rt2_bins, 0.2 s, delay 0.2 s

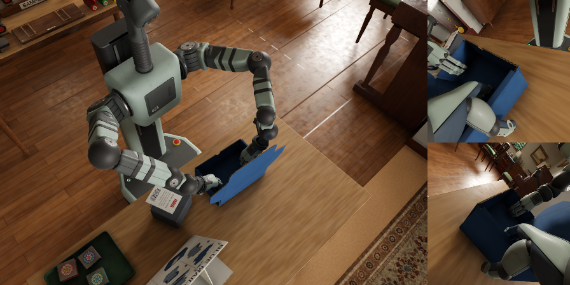R 473 -85 814, 0 -2 -100, 15 99 -2, 45, tips 13 11 104, 18 68 106, 3 68 105, -10 68 102. L 495 143 805, 2 30 -95, 24 92 30, 44, tips 13 -10 104, 18 -68 105, 4 -67 105, -11 -68 102. Base. Camera 873 -478 2017, -37 39 -84, 71 70 1

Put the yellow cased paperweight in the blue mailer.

0 128 129 136 128 128 128 114 128 128 128 128 128 128 128 128 128 128 128 128 127 129 138 111 130 128 115 128 128 128 128 128 128 128 128 128 128 128 128 128 128 128
